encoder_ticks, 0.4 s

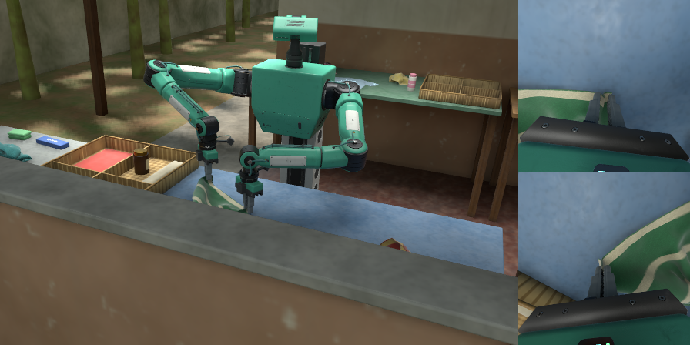R joints 105 37 -117 109 96 -69 110, 542 -159 70, 0 0 -100, 66 75 0, 3. L joints 74 22 -83 87 75 -90 36, 617 52 14, 0 0 -100, 47 88 0, 13. Torso joints 550. Base. Camera 2099 734 903, -84 -36 -41, -41 91 2
3247,2465,715,3291,3139,1263,3302,3,2891,2294,1102,3038,2901,1027,2462,13,550,0,0,2048

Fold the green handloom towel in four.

3247,2465,715,3290,3140,1262,3301,3,2888,2291,1100,3039,2898,1029,2464,6,550,0,0,2048
